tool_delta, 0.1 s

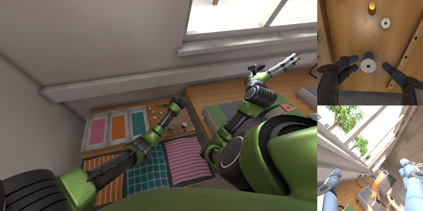R 549 304 461, 69 -36 62, 22 -72 -66, 126, tips 0 -75 146, 12 74 147, -12 74 147. L 115 745 455, 0 100 0, -17 0 99, 52, tips 0 35 145, 12 -34 146, -12 -34 146. Base. Head -10 55. Camera 791, 0 82 57, 100 0 0

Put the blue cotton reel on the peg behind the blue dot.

R500500500t500500500i500500500m500500500 L500498502500500500496t500496500i500502500m500502500 B500500500
